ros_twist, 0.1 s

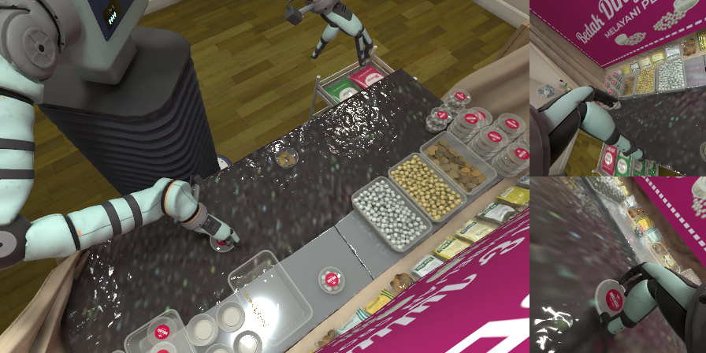R 356 -350 -11, 1 4 -100, 94 -34 0, 39, tips 13 4 98, 13 75 99, 6 37 59. L 560 -25 318, 0 0 -100, -100 0 0, 81, tips 13 10 103, 18 -89 104, 3 -89 105. Camera 509 -573 775, -9 47 -88, 98 19 0

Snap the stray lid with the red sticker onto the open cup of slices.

right_twist: {linear: {x: 0.000, y: 0.000, z: 0.000}, angular: {x: 0.00, y: 0.00, z: 0.00}}
right_gripper: {position: 0.024}
right_thumb: {thumb_x: 0.000, thumb_y: 0.000, thumb_z: 0.000}
right_index: {index_x: 0.000, index_y: 0.000, index_z: 0.000}
right_middle: {middle_x: 0.000, middle_y: 0.000, middle_z: 0.000}
left_twist: {linear: {x: 0.000, y: 0.000, z: 0.000}, angular: {x: 0.00, y: 0.00, z: 0.00}}
left_gripper: {position: 0.081}
left_thumb: {thumb_x: 0.000, thumb_y: 0.000, thumb_z: 0.000}
left_index: {index_x: 0.000, index_y: 0.000, index_z: 0.000}
left_middle: {middle_x: 0.000, middle_y: 0.000, middle_z: 0.000}
